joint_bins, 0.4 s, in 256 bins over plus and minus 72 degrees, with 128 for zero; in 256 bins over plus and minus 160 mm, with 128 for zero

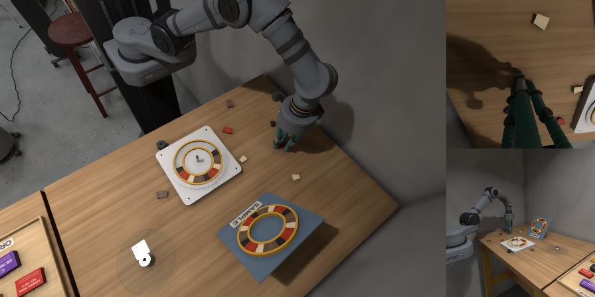R joints -30 11 45 80 -18 65 -38, 611 225 17, 0 0 -100, 64 -77 0, 26. Torso joints 720. Base. Camera 785 -159 681, -37 28 -89, 57 82 2

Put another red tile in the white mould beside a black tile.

129 127 125 128 127 132 127 43 128 128 128 128
